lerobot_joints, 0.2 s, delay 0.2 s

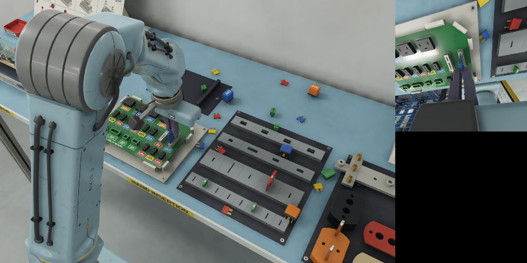R joints 14 17 29 119 -26 54 8, 459 66 72, 1 -1 -100, -1 -100 1, 5. Torso joints 424. Camera 12 -327 703, 55 39 -74, 53 -84 -5
{"j1.pos": 14.4, "j2.pos": 17.1, "j3.pos": 28.8, "j4.pos": 118.9, "j5.pos": -26.4, "j6.pos": 54.0, "j7.pos": 7.9, "grip.pos": 6, "t1.pos": 423.5}

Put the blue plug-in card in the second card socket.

{"j1.pos": 14.9, "j2.pos": 17.1, "j3.pos": 29.0, "j4.pos": 119.2, "j5.pos": -25.6, "j6.pos": 53.8, "j7.pos": 7.1, "grip.pos": 26, "t1.pos": 423.1}
